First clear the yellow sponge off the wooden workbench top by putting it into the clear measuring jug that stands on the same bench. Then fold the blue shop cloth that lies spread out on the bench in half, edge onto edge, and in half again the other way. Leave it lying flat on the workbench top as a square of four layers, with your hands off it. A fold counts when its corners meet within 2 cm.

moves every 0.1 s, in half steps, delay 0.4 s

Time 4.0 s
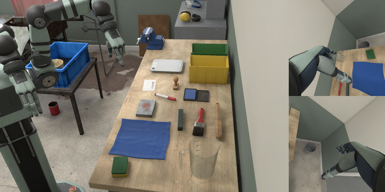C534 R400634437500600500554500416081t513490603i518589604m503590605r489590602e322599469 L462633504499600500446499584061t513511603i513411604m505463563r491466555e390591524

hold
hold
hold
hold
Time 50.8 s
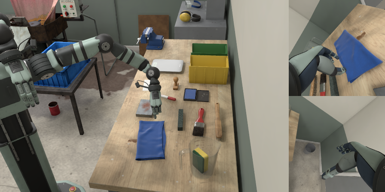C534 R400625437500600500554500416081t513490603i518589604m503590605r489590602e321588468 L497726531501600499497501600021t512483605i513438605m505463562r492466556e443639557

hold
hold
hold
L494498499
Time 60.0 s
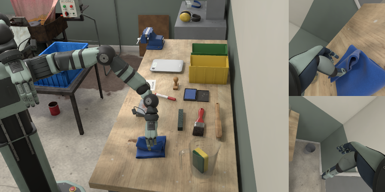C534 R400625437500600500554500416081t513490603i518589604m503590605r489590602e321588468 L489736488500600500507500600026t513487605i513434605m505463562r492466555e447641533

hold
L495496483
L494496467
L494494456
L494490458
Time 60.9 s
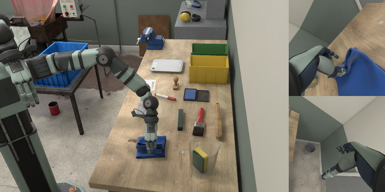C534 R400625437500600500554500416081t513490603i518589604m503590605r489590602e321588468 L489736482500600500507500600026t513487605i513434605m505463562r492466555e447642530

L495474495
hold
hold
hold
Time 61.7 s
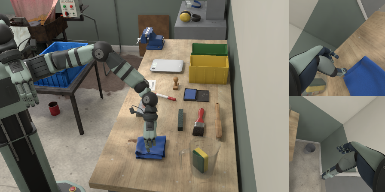C534 R400625437500600500554500416081t513490603i518589604m503590605r489590602e322588468 L488725475500600500507500600026t513487605i513434605m505463562r492466555e445634527

L522538457
L527546448
L521548459
L512544475
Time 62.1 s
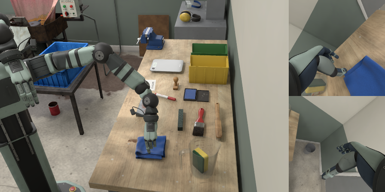C534 R400625438500600500554500416081t513490603i518589604m503590605r489590602e321588468 L490728472500600500507500600026t513487605i513434605m505463562r492466555e446638525

L502540491
L498536500
L500522508
L501510514
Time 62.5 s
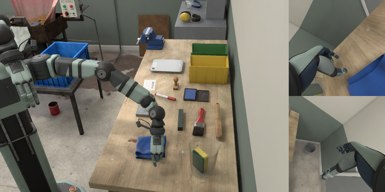C534 R401626437500600500554500416081t513490603i518589604m503590605r489590602e322588468 L495737463499600501507499600026t513487605i513434605m505463562r492466556e446653519

L501502514
L500498512
L500496510
L500496510
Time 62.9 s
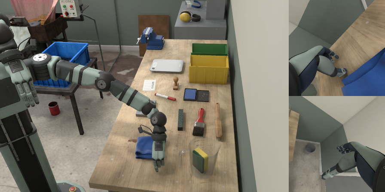C534 R400625437500600500554500416081t513490603i518589604m503590605r489590602e321588468 L496744464500600500507500600026t513487605i513434605m505463562r492466556e444666518

L500496508
L500496508
L497496507
hold
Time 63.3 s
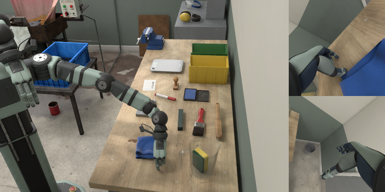C534 R400625437500600500554500416081t513490603i518589604m503590605r489590602e321588468 L497745466500600500507500600026t513487605i513434605m505463562r492466556e444667519

hold
hold
hold
hold
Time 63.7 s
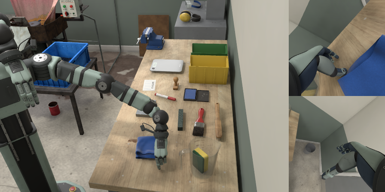C534 R400625437500600500554500416081t513490603i518589604m503590605r489590602e321588468 L498745467500600500507500600026t513487605i513434605m505463562r492466556e444669520

L492496501
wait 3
L490482490502500500500
L484468481508500499500
L483460487520500498500
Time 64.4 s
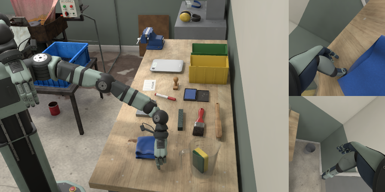C534 R400625437500600500554500416081t513490603i518589604m503590605r489590602e321588468 L498745467500600500507500600026t513487605i513434605m505463562r492466556e444668520

L485462505530500498500
L488474523536500497500
L490490534536500497500
L491502538536500497500
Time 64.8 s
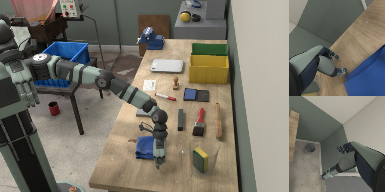C534 R400625437500600500554500416081t513490603i518589604m503590605r489590602e321588468 L497741465500600505507495600026t513487605i513434605m505463562r492466556e444663518

L492510536534500498500
L494520523522500498500
L496526511
L495518505
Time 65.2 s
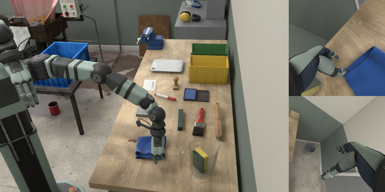C534 R400625437500600500554500416081t513490603i518589604m503590605r489590602e321588468 L496737471502595530506470595026t513487605i513434605m505463562r492466556e443651511

hold
hold
hold
L489498506
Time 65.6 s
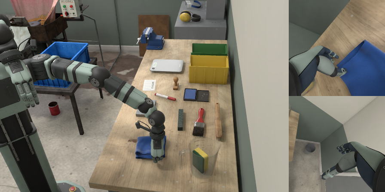C534 R400625437500600500554500416081t513490603i518589604m503590605r489590602e322588468 L495742475503590542506457590026t513487605i513434605m505463562r492466556e442653507

L484500513
L485498517
L487498517
L491496516
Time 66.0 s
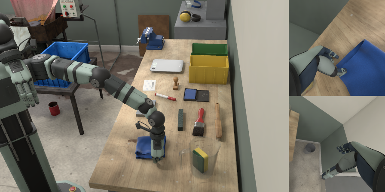C534 R400625437500600500554500416081t513490603i518589604m503590605r489590602e321588468 L495742475503591542506458590026t513487605i513434605m505463562r492466556e442654507

L494494513
L496492513
L498488511
L498484509
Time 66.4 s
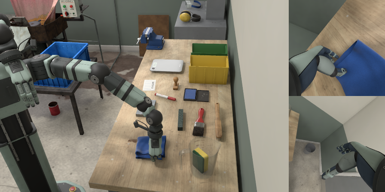C534 R400625437500600500554500416081t513490603i518589604m503590605r489590602e321588468 L493743479503591542506458590026t513487605i513434605m505463562r492466556e442649508

L496482511
L496480511
L496482511
L497488507
